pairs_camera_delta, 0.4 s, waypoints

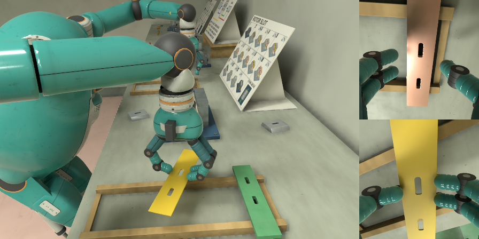R 2 109 559, 5 90 43, 95 9 -30, 32, tips 0 -26 129, 12 23 131, -12 23 131. L 40 -203 1213, 5 90 43, 100 -6 2, 49, tips 0 33 146, 12 -32 146, -12 -33 147. Base. Camera 401, -5 -90 -43

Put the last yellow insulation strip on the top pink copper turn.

R: position x=+6 y=-24 z=+29 rotation rx=+1.4 ry=+25.6 rz=+12.0 grip=-15 thumb thumb_x=+0 thumb_y=+3 thumb_z=+0 index index_x=+0 index_y=-3 index_z=-1 middle middle_x=+0 middle_y=-4 middle_z=-2 | L: grip=+1 thumb thumb_x=+0 thumb_y=+0 thumb_z=+0 index index_x=+0 index_y=+0 index_z=+0 middle middle_x=+0 middle_y=+0 middle_z=+0 | base forward=+0 left=+0 turn_left=+0.0
